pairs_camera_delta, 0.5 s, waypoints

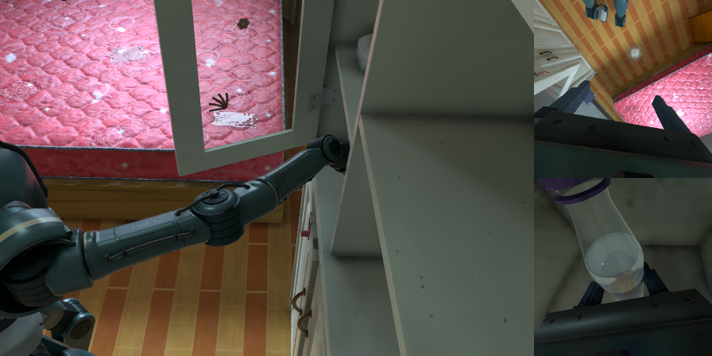R 286 -20 1189, 79 17 59, 32 69 -64, 60. L -451 -405 1044, -3 69 72, -70 -53 48, 110. Camera 932, 3 -69 -72

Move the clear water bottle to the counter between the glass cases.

R: position x=+0 y=-11 z=-12 rotation rx=+0.3 ry=+0.1 rz=-0.2 grip=-8 | L: position x=-1 y=+0 z=+0
